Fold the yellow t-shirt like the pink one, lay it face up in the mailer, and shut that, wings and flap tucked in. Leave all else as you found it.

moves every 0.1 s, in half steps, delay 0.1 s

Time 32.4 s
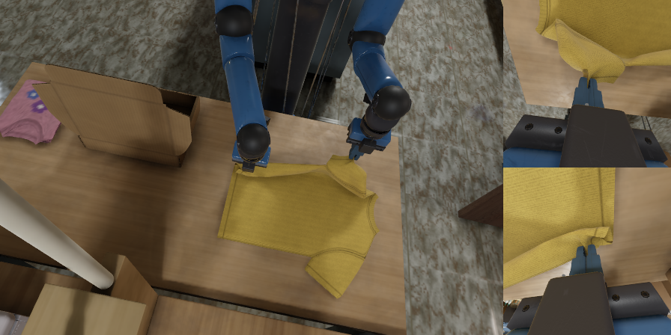C560 R522719378505595529402500518005e504646438 L592696375501600504403500522003e598658449

hold
hold
hold
R501498502497500500500 L499502508500496500500
R502498503 L498504518500492500500
R502496506496500501500 L497506527497488500500
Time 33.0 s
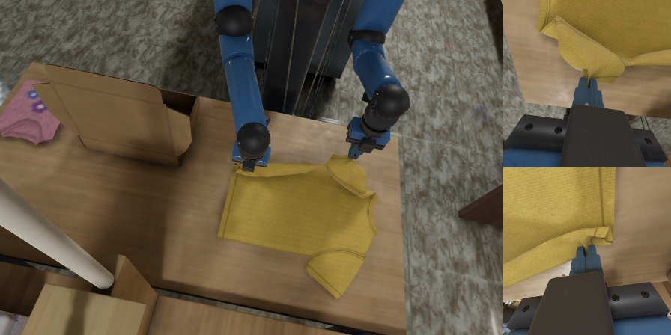C560 R522719379505596528402500518005e504647439 L591696377501600504402500520003e599658452

R503494508494500502500 L497508534497486500500
R504496509494500502500 L498510538498484501500
R503496508494500502500 L496510540497482502500
R503496508494500502500 L497510537496484501500
R503494505493500500500 L497508534497486500500
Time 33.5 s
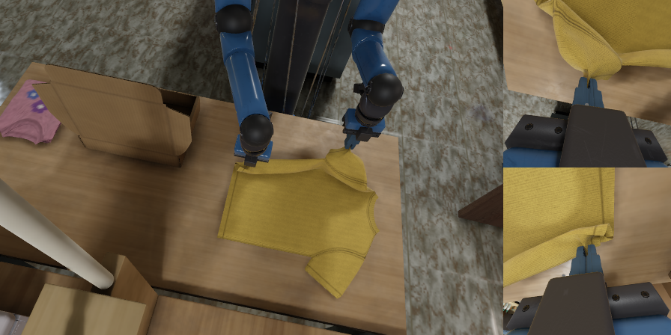C560 R523718381504597522402500518005e504650445 L590699387500600501400500505003e600657464

R503496505 L498508528498488501500
R502498503497500500500 L498506521500490500500
R501500502498500501500 L498502511500494500500
R500500500 L500500503
hold
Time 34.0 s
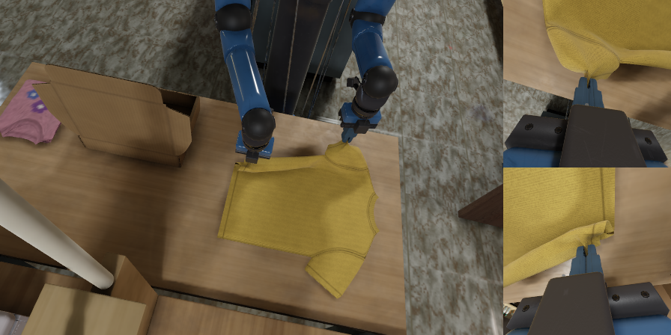C560 R523717381503598520402500518005e504651447 L590700392500600500400500498003e601656470

hold
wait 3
R498498501
hold
hold
hold
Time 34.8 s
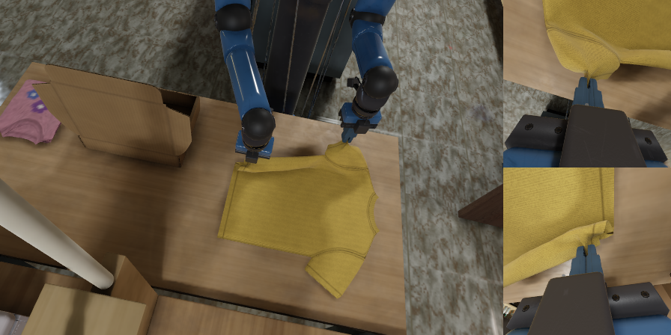C560 R523717381503598520402500518005e504651447 L590700392500600500400500498003e601656470

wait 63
R500500500 L500498490500502500500
L499496478500506500500
R500502497502500499500 L497494472502508499500
L498496470502508499500
R500502497502500499500 L498496467502510499500
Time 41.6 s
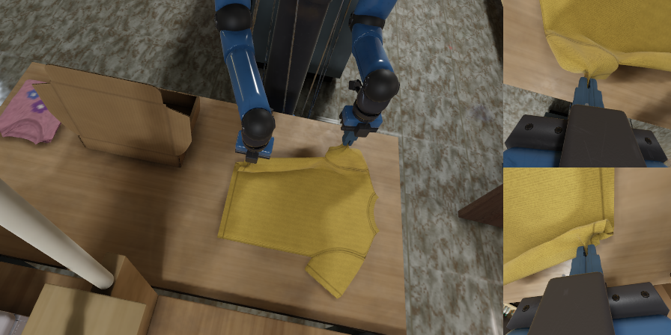C560 R523717381504598520402500518004e504650447 L590699387500600501400500502003e600657463

R500502497503500500500 L499496464503512500500
R500500497503500500500 L498496460501512502500
R500500497503500500500 L499498457500514500500
R499502496504500499500 L498500452502516499500
R499502496 L498504450504518499500
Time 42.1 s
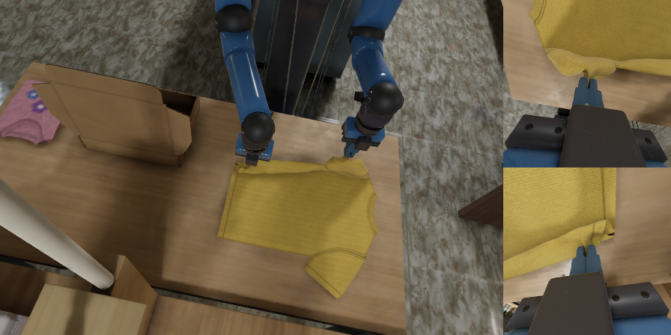C560 R523718380504597523402500518004e504649444 L589699376500600502401500515003e599658450

R501502494503500498500 L500514448509520499500
R501502494503500498500 L502526447510522500500
R501502494504500499500 L501534450510524500500
R499502496504500499500 L502538454510522500500
R499502496 L501534460513520501500
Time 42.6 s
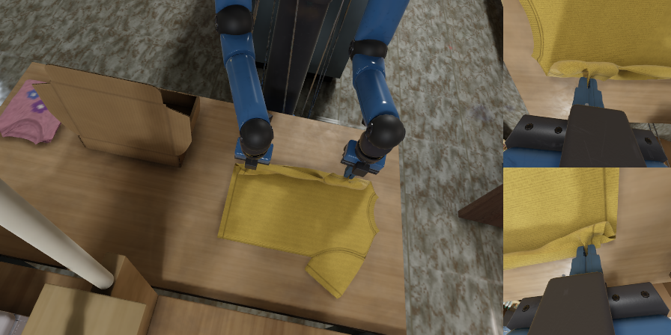C560 R523719379505596526402500518004e505648441 L589704363502599510406498533003e597657436

R500502497503500500500 L500530466513518501500
R500502497504500499500 L499526471510516500500
R499500496 L499522474510512500500
R499500496503500500500 L499520478513510501500
R500502497503500500500 L499518481510510500500
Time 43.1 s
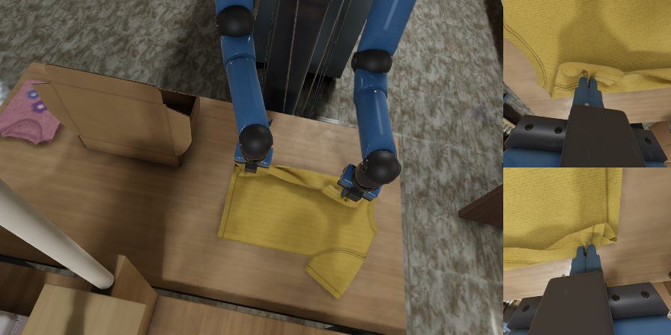C560 R523719378506595529402500518004e505645436 L589713353504597523412492547003e595653418

R500502497502500499500 L500516486508510501500
R500500497502500499500 L499512488508508501500
L499510491507506500500
R502500499502500499500 L498510494506506501500
L499506496503504500500
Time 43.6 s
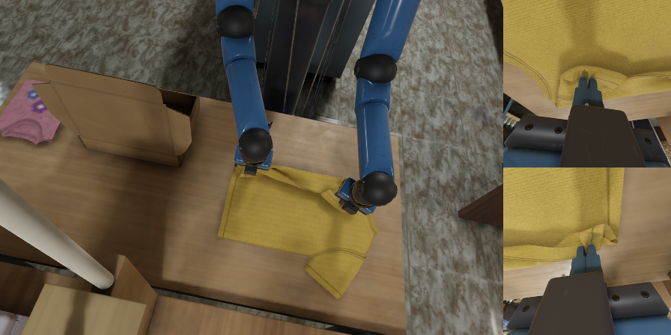C560 R523720377506595531402500518004e505644435 L589717350506595531416488553003e594650410

R500500500
hold
hold
hold
R498500501498500501505 L500500500500500500510
R497500500498500501516 L499500498498500501517
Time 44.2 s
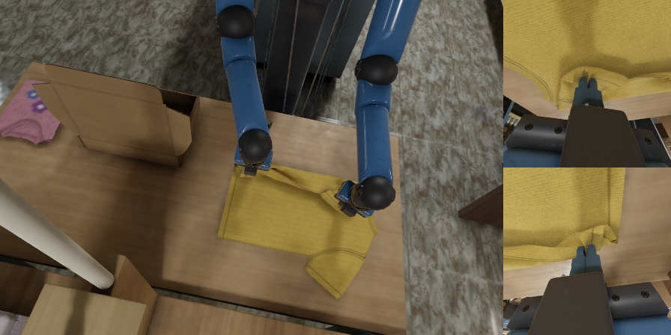C560 R523720377506595531402501518004e505644434 L589718349506595532417487554003e594649409

hold
R498500497498500501525 L499500498498500501522
R498500497
R498498497498500501511 L498498497497500500510
R498498497498500501500 L497498495
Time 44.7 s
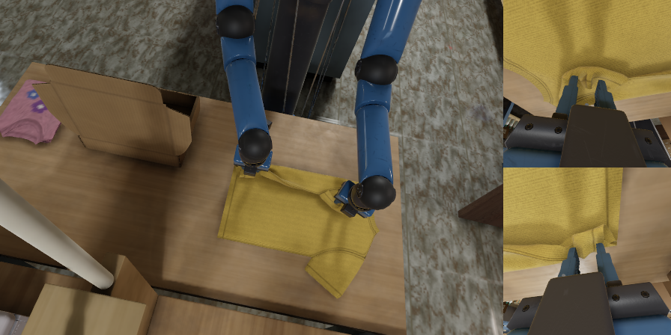C560 R523720376505595530402500518040e505644434 L589718348505595530417488554040e594649409

R497498495498500501500 L497498495498500501500
R495498489496500501500 L493496490494500502500
R494494485493500500500 L491494484491502501500
R492490479491500501500 L486492480490502503500
R490488473491500501500 L483488476490500503500
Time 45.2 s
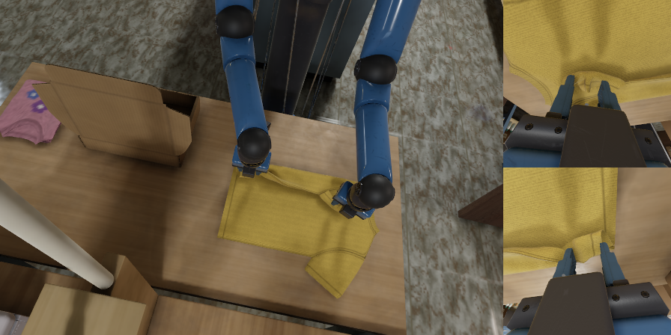C560 R521719372504597525402500518040e505644434 L586717345504597524418490556040e594649409

R492486471491500501500 L483484476490500503500
R493484476491500501500 L485482476490500503500
R495480479490500503500 L490482483490502503500
R496480483488500504500 L492480486488502501500
R498476487487500502500 L493478487488500501500
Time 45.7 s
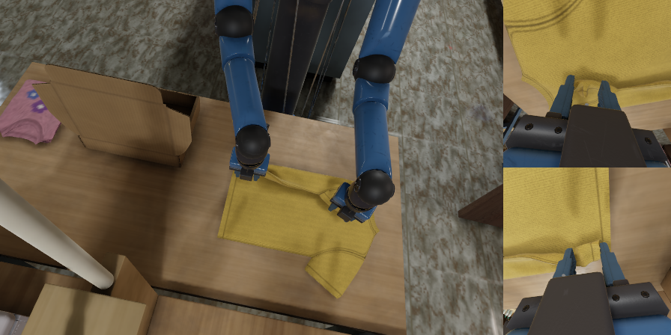C560 R519714366502599516402500518040e505644434 L583712339502599514418494557040e593649410

R496474488487500502500 L495476489490500503500
R496470488487500502500 L495474489490502503500
R499468488487500502500 L495472489488502501500
R500466490488500504500 L496470491487502502500
R500466493490500503500 L498472494490502503500
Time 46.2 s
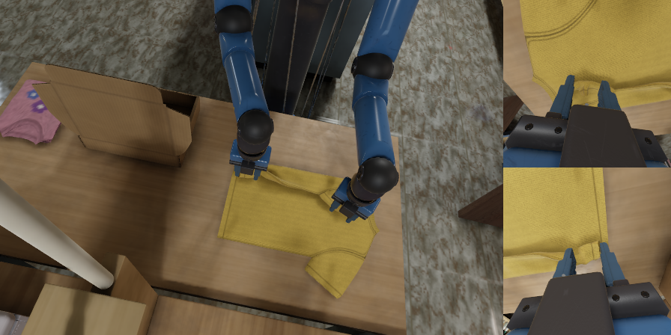C560 R519705362500600503402500518040e504647439 L581705336501600503419499559040e593651413

R500478497493500500500 L500482497494500502500
hold
hold
R500500500
hold
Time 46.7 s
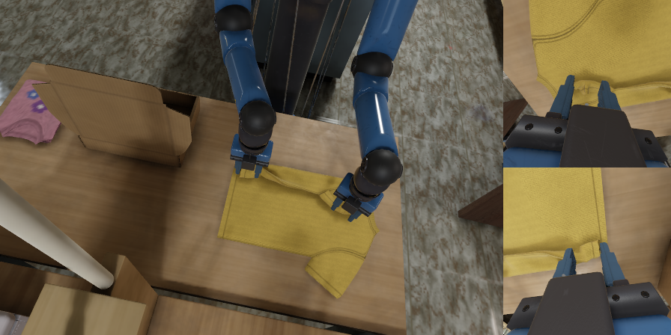C560 R519703362500600500402500518040e504648441 L581703336500600500419500559040e593651414

hold
R504500512 L502500513
R507502524500500500497 L507502527500498500497
R511502532 L511504536500494500500
R512504538 L512504541500494500495
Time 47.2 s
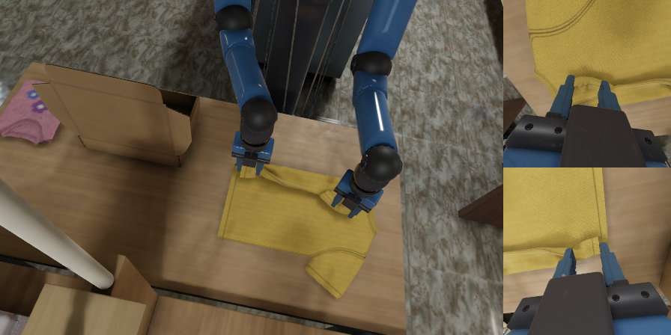C560 R520703365500600500402500518040e504649443 L582703339500600500418500558040e594653417

R515508541501500502495 L514506547500494500500
R514510544501500502495 L516508550500492500497
R513512542 L516512550502492499500
R513514542 L516516550502492499500
R512516538 L517518547
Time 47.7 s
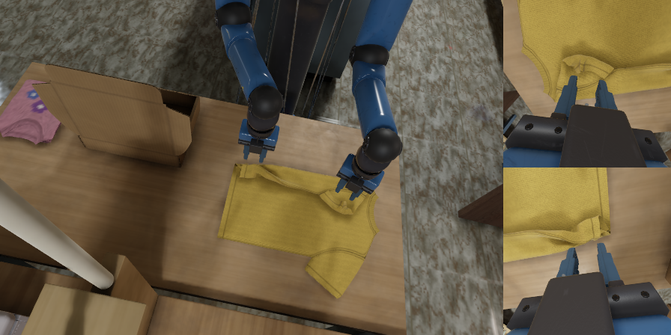C560 R524706378499600500402499518032e504654455 L587706354500600500414500551032e596657432

R510520535 L514520544
R509522530 L514520537
R507522524502500499497 L512520531
R504518517 L510520525
R502518513 L508520519
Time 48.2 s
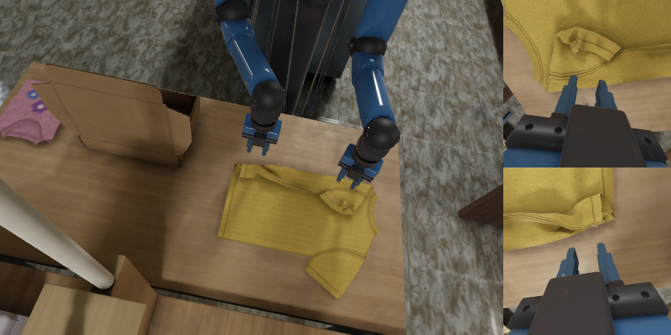C560 R526712385499600501402499518032e503656461 L590712363500600500414500551032e598658443

R501516512 L508516514
R501514509 L505512511
L502506506
hold
hold
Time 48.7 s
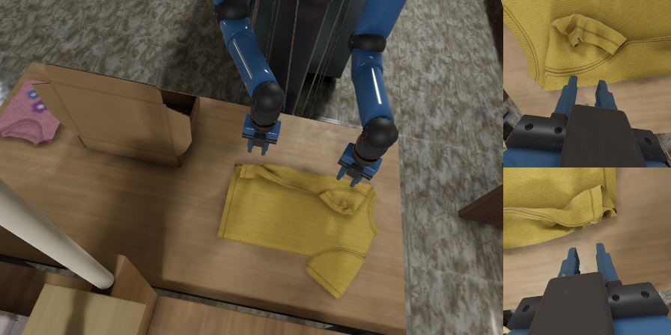C560 R526715387500600501402499518029e503656463 L592715366500600500414500551032e598658445

L500500500
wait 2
R502508499499500498496 L500508500500500500496
R502516499497500500492 L500516497500502500494
R502518499 L499518496500504500500
R502518496500498500488 L498518494498504501495
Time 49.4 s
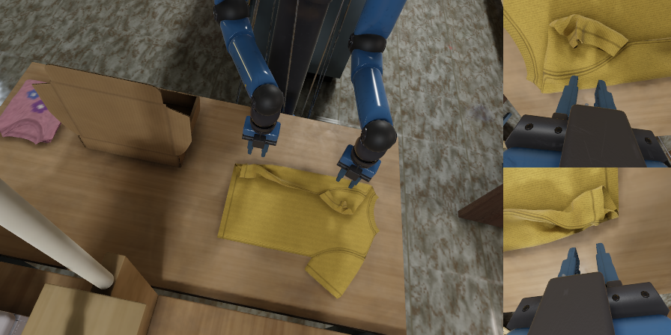C560 R527717387500600500402500518029e502656463 L592717365500600500414500551026e598658445

R500514493 L497516492
R500510490500500500495 L497512492500502500500
R501508492 L499510491500504500500
R501508492 L497508490
R499506488 L496506488
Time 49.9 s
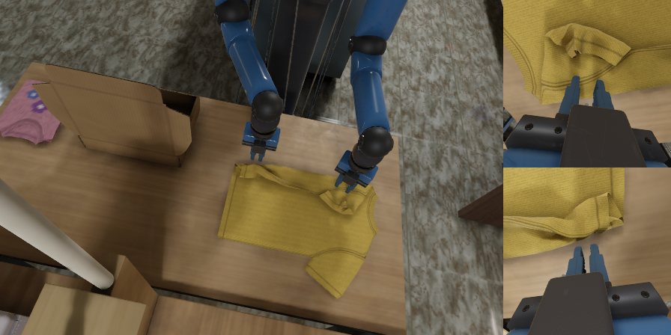C560 R527721384500600500402500517012e503655460 L591721363500600500416500554024e598658442

R497502485 L494506485500500500497
R497500482 L494504482
R496500478 L494502477
R495502479 L494504477
R495500479 L493502476
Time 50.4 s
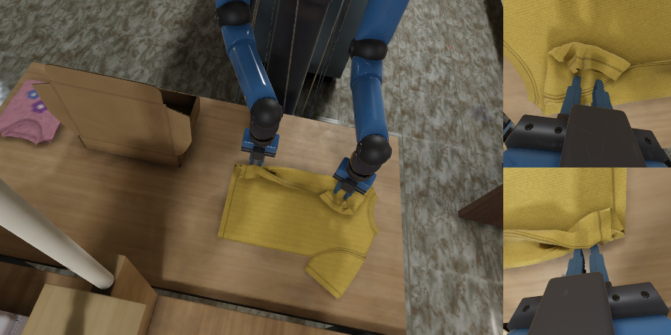C560 R526721380500600500401500517012e504654457 L589722358500600500416500554021e597658438

R494500482 L493500476
R494500482 L492498479
R496502483 L492500479
R495502486 L491500477
R494502485 L491498477
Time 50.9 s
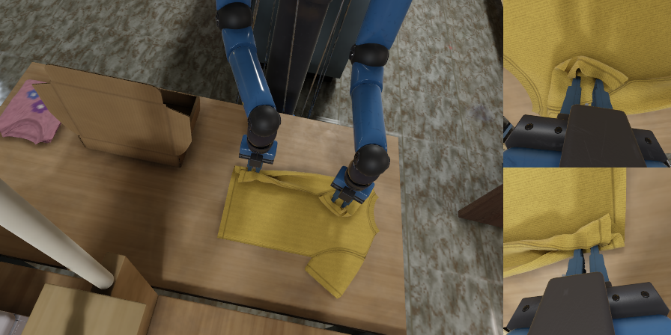C560 R525722375500600500401500517012e505652452 L587723351500600500416500554021e596657431

R494502485 L491498477
R495502486 L488500477
R494502485 L488500477
R494500485 L491500477
R496500483 L491498477
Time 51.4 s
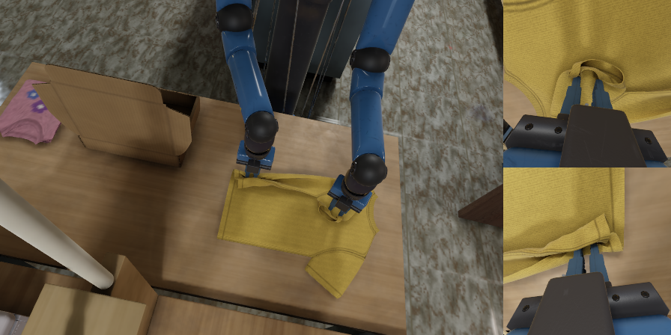C560 R523722370500600500402500517012e505651448 L584723345500600500416500554021e595655424

R493500480 L489498474
R491500477 L487500472
R491500477 L489500474
R490500475 L487498472
R491500477 L487498472
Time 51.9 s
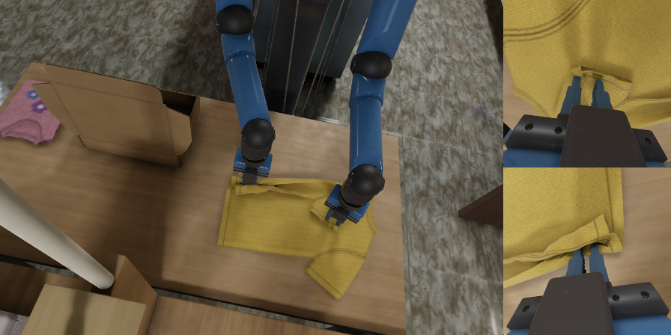C560 R521723365500600500402500517012e505648442 L581723338500600500416500554021e594652417

R492498479 L490498475
R493500483 L493500480
R495498486497500500506 L494498485500500500503
R498494494 L496492491
R499486498500500500512 L498488494500500500506
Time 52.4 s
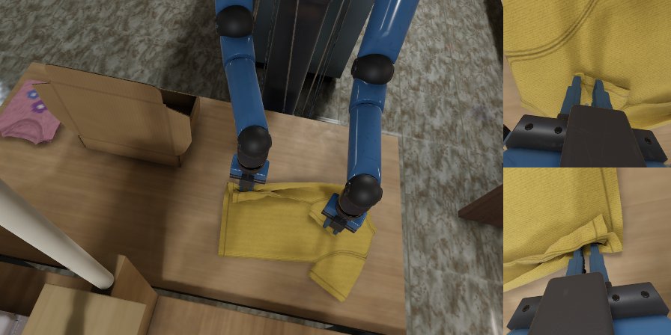C560 R519722360500600499402500517012e505645437 L579722332500600500416500554021e592649410

R500478500 L499478496
R500470500500500500512 L500468497498500501509
R500462500 L499462498
R500460500 L500462500
R500476500 L500476500
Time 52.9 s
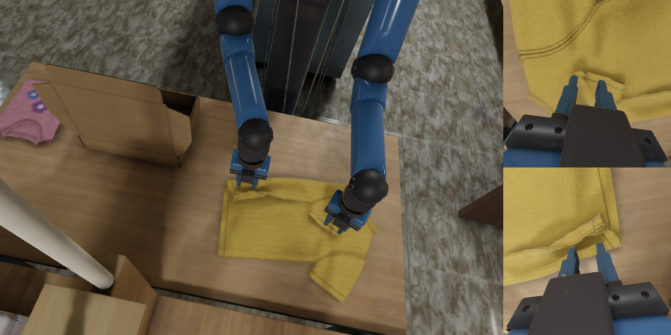C560 R519713359500600499402500517030e505646438 L579714331499600499416500554030e592649410

hold
hold
hold
hold
hold
R500498500
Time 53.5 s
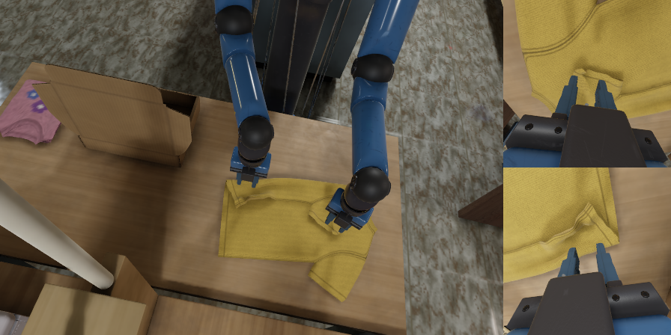C560 R519713359500600499402500517030e505646438 L579713331499600500416500554030e592649410

hold
R501498494498500501500 L500498497499500498500
R501498487496498501500 L501498492497502500500
R499498478492494503504 L503498483493502500503
R499498471490492503500 L505498479490500503500
R500498466488492504507 L504496475487500502506
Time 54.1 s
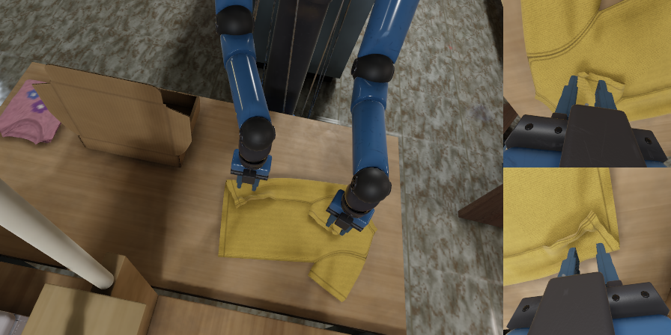C560 R519712355499600494401500514033e505645436 L579712327499600495416502555030e592649409

R499496461485492503500 L505496472487502502500
R501494460485490503500 L505496472487502502503
R499496461486492505500 L504496475487500502500
R499496468488494504503 L504496478488500501500
R500496476491494501500 L504496482493500500500
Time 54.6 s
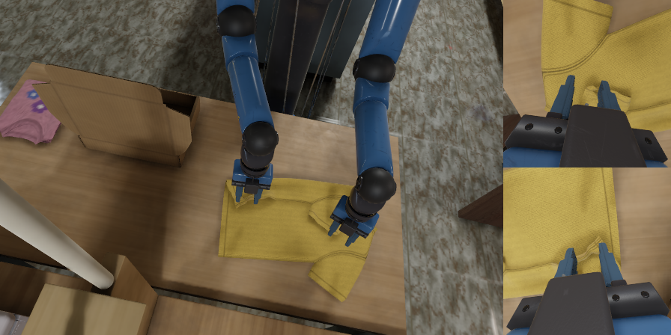C560 R519711344496598481400497506040e506643433 L580712320497598483417507555039e593649409

R501498484494496502500 L502496489496500501500
hold
hold
R498498501 L500500500
hold
R500500500
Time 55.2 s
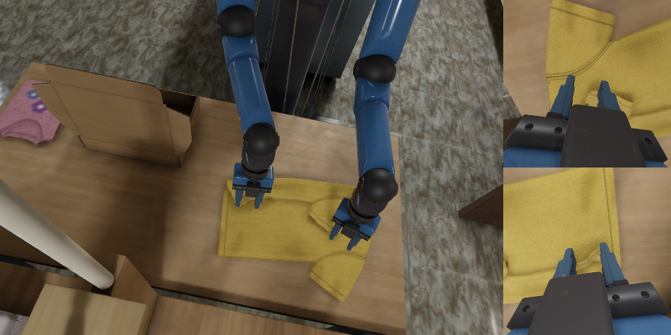C560 R519711342496598479400496504040e506642432 L581711319497598481417508555039e593649409

B502499500
B507500500
B514500500
B517500500
B514500500
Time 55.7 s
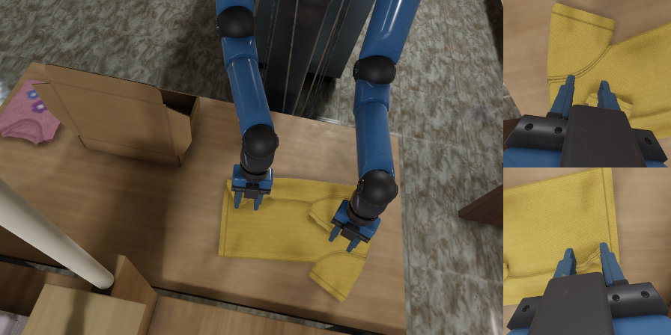C560 R518711340495598478400496505040e505642429 L580711316497598481417508555039e592649406

hold
hold
hold
hold
hold
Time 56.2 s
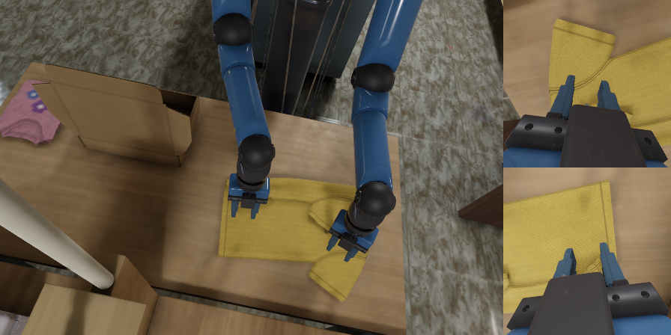C560 R517711336496598479400496505040e504642426 L579711313497598481417508555039e591649403

hold
hold
hold
hold
hold
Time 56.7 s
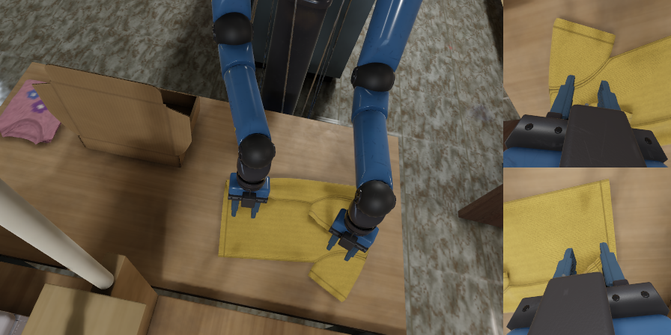C560 R517711335496598479400497505040e504642426 L578712312497598481417508555039e591649403

hold
hold
R499500498e500508500 L499500498e500508500
Re500516503 Le500514500
Re500520503 Le500520500
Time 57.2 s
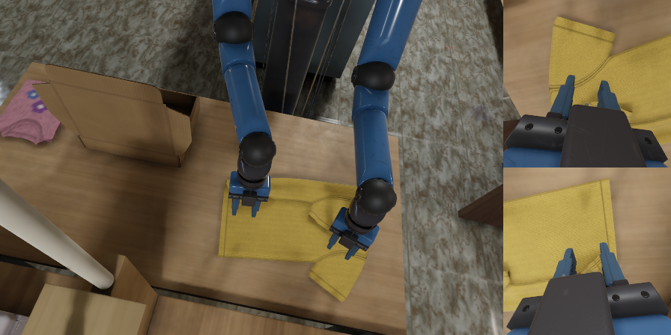C560 R517711336496598479400496505040e504644426 L578711312497598481417508555039e591651403

Re500524503 Le500522500
Re500528503 L501496502e500526500
Re500532500 Le500530500
R500498500e500534500 Le500534497
Re500536500 Le500536497
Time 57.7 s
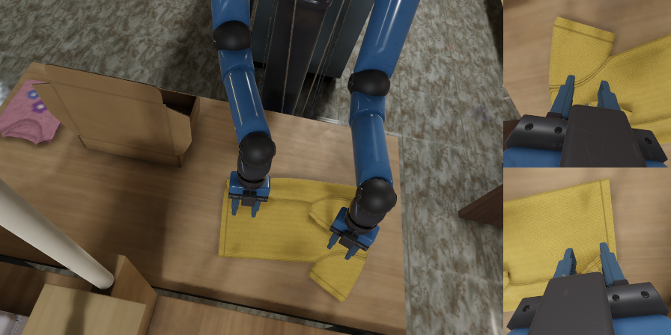C560 R517711336496598479400496505040e504652427 L579711313497598481417508555039e591658403

Re500538497 Le499536496
Re500538497 Le498538494
Re502538496 Le498538494
Re501536494 Le500536493
Re501536494 Le499536491
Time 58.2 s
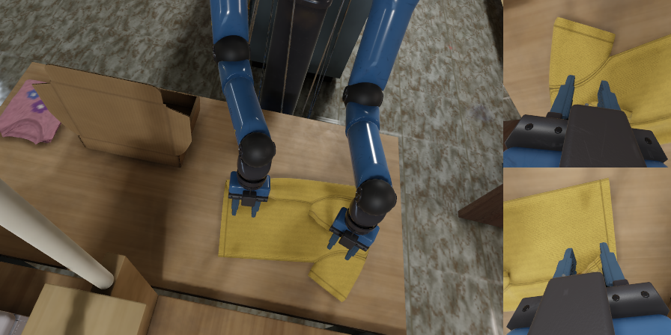C560 R517711336496598479400497505040e504663426 L579711312497598481417508555039e591669401

Re501536494 Le499536491
Re503536493 Le499536491
Re501534492 L500500500e497534490
Re501534492 Le499534488
Re503532490 Le499532488
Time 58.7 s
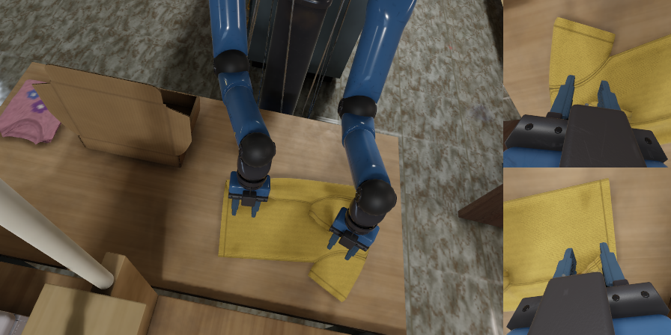C560 R517711336496598479400497504040e504673425 L579711312497598481417508555039e590678399

R500500500e501528492 Le497528490
Re501522492 L500500500e499522491
R500502500e501518494 Le500518493
Re501514494 Le498514494
hold
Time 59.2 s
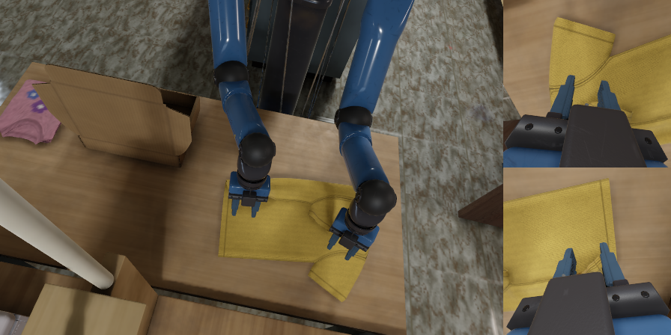C560 R517711336496598479400496505040e505678423 L579711312497598481417508555039e590684397

Re500506497 L500502500e499506498
hold
hold
hold
hold
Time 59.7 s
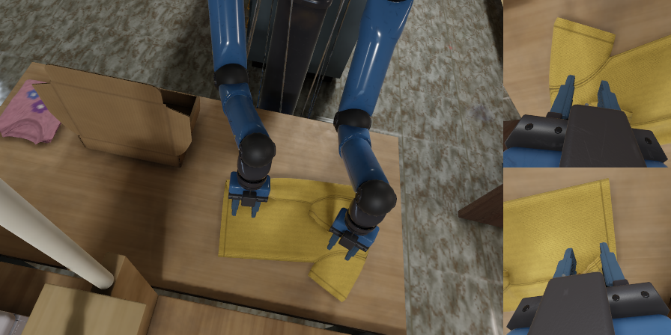C560 R517711336496598479400496505040e505680423 L579711312497598481417508555039e590685396

R495502486 L499502488503500500500
R491504470500500500497 L496502474504502499500
R487506458 L496504464506502498500
R485508452502498499500 L495508459508504497500
R486508449 L496508454509504499500
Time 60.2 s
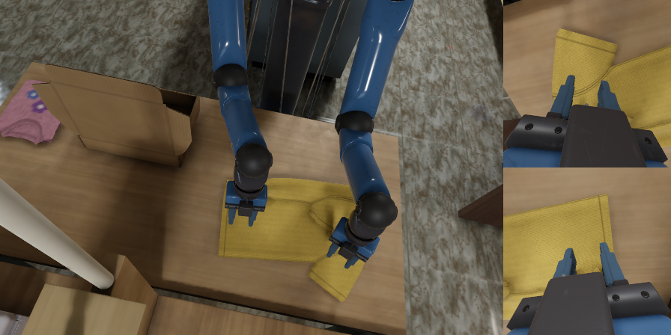C560 R514712327496598480400497504037e504674416 L578712305498599486418506557039e589680388

R484510447500500500495 L495510452509504499500
R487512450500500500500 L495512459509504499500
R490514458 L496514466510504497500
R491516467 L495516472509502499500
R493518473 L495518479507500500500
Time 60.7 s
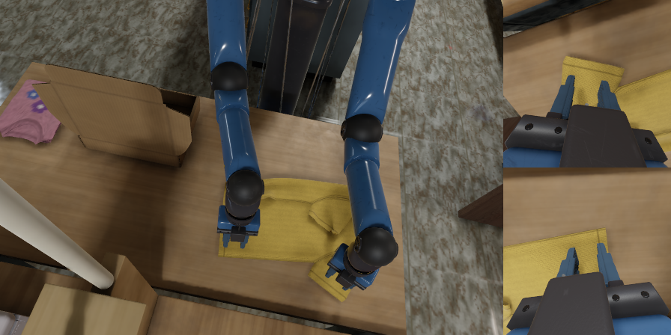C560 R511717315496598481400497504032e503663405 L576717294499600496420502560039e587668375

R496516481 L497518485504500499500
R497514490 L499516488503502498500
R498512494 L500514493
R499510496 L499510496503500500500
R500506497 L500506500
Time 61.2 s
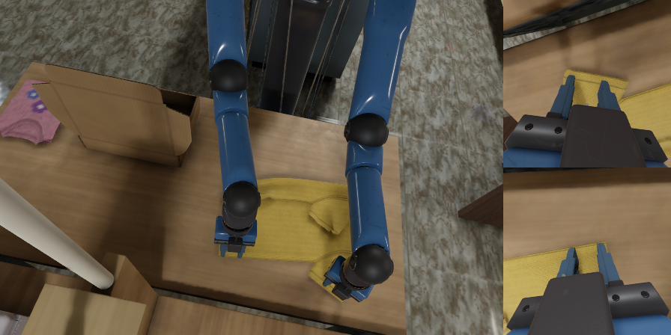C560 R510721311496598480400497504032e503659402 L576721291500600500420500560039e587661370

hold
hold
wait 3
R502498499
hold
hold
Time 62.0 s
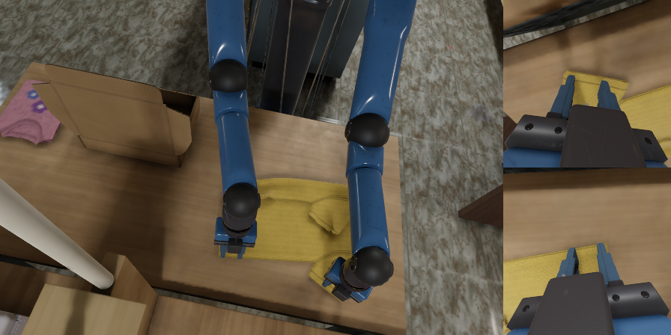C560 R510721311496598480400497504032e503658402 L576721291500600500420500560039e587661370

R500500500
hold
R500500500502500499500 L500500500
R498504501504500499500 L500504500
R500506500506500498500 L499506498
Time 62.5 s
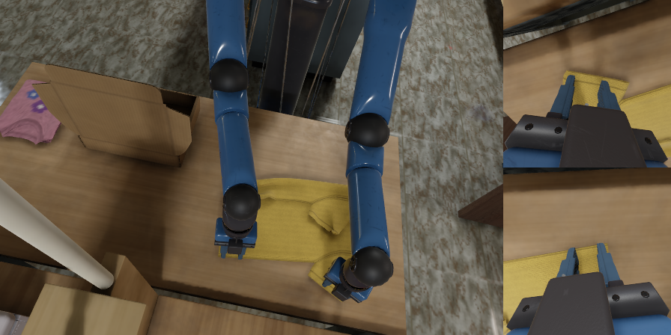C560 R510721311497598482400497504032e503657401 L576722291500600500420500560039e587661370

R502508499508500497500 L498508497
R500510500510500497500 L498508497
R500508500510498497500 L499508498
R500504503507498500500e501416460 L499506498
R498502504504500499500e502446482 L500504500
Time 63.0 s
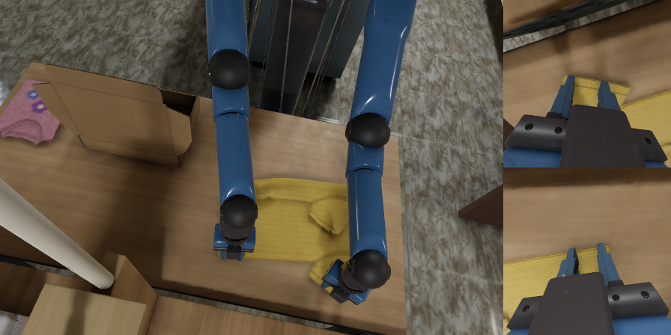C560 R510724311498599490400499503032e503640392 L575724290500600500420500560039e586660369

hold
hold
R500498500
hold
R501502502 L500502500
